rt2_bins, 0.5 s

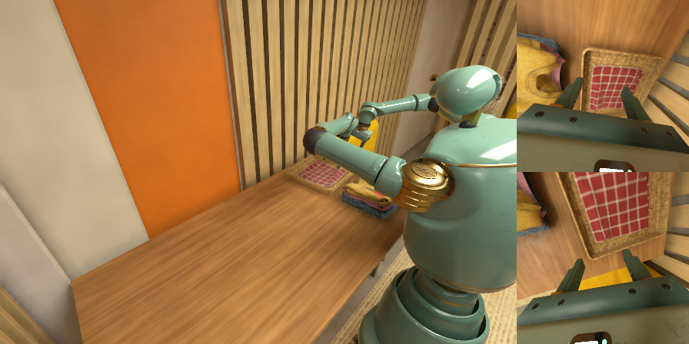R 603 -172 928, 25 7 -97, 95 20 26, 70. L 558 25 930, 25 2 -97, 96 16 25, 70. Base. Camera -128 836 1477, 75 -44 -50, -54 -84 -6

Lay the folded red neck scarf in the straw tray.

0 111 110 186 127 124 115 45 106 158 179 139 123 105 46 128 128 128
